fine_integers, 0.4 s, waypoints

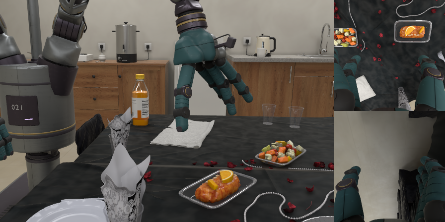R 742 125 48, 0 0 -100, 0 100 0, 202, tips 0 -119 232, 37 116 235, 0 116 235, -37 116 235. L 684 826 155, 16 21 -96, 79 -61 0, 202, tips 0 120 231, 37 -164 207, 0 -117 235, -37 -164 207. Camera 1581 775 364, -97 -7 -22, -8 100 0
74214,12489,4816,-4,31412,-19,20170,0,-11903,23208,3685,11635,23472,0,11635,23472,-3685,11635,23472,68397,82577,15539,-26935,-13165,-3615,20170,0,12005,23149,3685,-16382,20663,0,-11672,23456,-3685,-16378,20660

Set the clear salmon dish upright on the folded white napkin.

74201,12493,4835,-7,31429,-13,20170,0,-11900,23209,3685,11633,23473,0,11633,23473,-3685,11633,23473,84668,84401,11730,-25707,-12567,-6298,20170,0,11990,23157,3685,-16354,20701,0,-11648,23525,-3685,-16392,20647
